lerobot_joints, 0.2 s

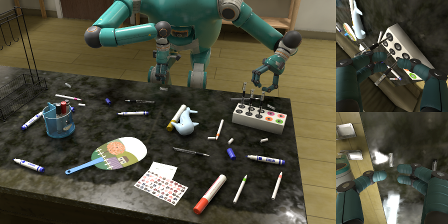R joints 112 45 -67 127 78 -99 107, 407 -25 515, 0 0 -100, 100 -3 0, 18, tips 0 -18 130, 12 17 131, -12 17 131. L joints 27 57 44 117 85 -85 -53, 514 404 575, 51 -44 -74, -24 75 -61, 18, tips 0 18 129, 12 -17 131, -12 -17 131. Torso joints 105. Base. Camera 1755 290 1277, -81 -17 -57, -21 98 0
{"right_j1.pos": 112.2, "right_j2.pos": 44.6, "right_j3.pos": -67.3, "right_j4.pos": 126.8, "right_j5.pos": 78.3, "right_j6.pos": -99.1, "right_j7.pos": 107.2, "right_grip.pos": 14, "right_thumb_x.pos": 0.0, "right_thumb_y.pos": -18.2, "right_thumb_z.pos": 129.8, "right_index_x.pos": 11.5, "right_index_y.pos": 16.9, "right_index_z.pos": 130.6, "right_middle_x.pos": -11.5, "right_middle_y.pos": 17.2, "right_middle_z.pos": 130.9, "left_j1.pos": 27.2, "left_j2.pos": 57.2, "left_j3.pos": 43.7, "left_j4.pos": 116.9, "left_j5.pos": 85.3, "left_j6.pos": -84.7, "left_j7.pos": -52.6, "left_grip.pos": 14, "left_thumb_x.pos": 0.0, "left_thumb_y.pos": 18.1, "left_thumb_z.pos": 129.5, "left_index_x.pos": 11.5, "left_index_y.pos": -16.6, "left_index_z.pos": 131.1, "left_middle_x.pos": -11.5, "left_middle_y.pos": -16.7, "left_middle_z.pos": 130.9, "t1.pos": 104.7, "forward.pos": 0.0, "left.pos": 0.0, "turn_left.pos": 0.0}

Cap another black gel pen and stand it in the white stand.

{"right_j1.pos": 112.2, "right_j2.pos": 44.6, "right_j3.pos": -67.3, "right_j4.pos": 126.8, "right_j5.pos": 78.3, "right_j6.pos": -99.1, "right_j7.pos": 107.2, "right_grip.pos": 15, "right_thumb_x.pos": 0.0, "right_thumb_y.pos": -18.1, "right_thumb_z.pos": 130.2, "right_index_x.pos": 11.5, "right_index_y.pos": 17.3, "right_index_z.pos": 130.9, "right_middle_x.pos": -11.5, "right_middle_y.pos": 17.2, "right_middle_z.pos": 131.2, "left_j1.pos": 24.2, "left_j2.pos": 62.3, "left_j3.pos": 41.3, "left_j4.pos": 120.9, "left_j5.pos": 83.9, "left_j6.pos": -87.7, "left_j7.pos": -68.3, "left_grip.pos": 14, "left_thumb_x.pos": 0.0, "left_thumb_y.pos": 18.1, "left_thumb_z.pos": 129.9, "left_index_x.pos": 11.5, "left_index_y.pos": -16.5, "left_index_z.pos": 131.2, "left_middle_x.pos": -11.5, "left_middle_y.pos": -16.6, "left_middle_z.pos": 131.0, "t1.pos": 104.6, "forward.pos": 0.0, "left.pos": 0.0, "turn_left.pos": 0.0}
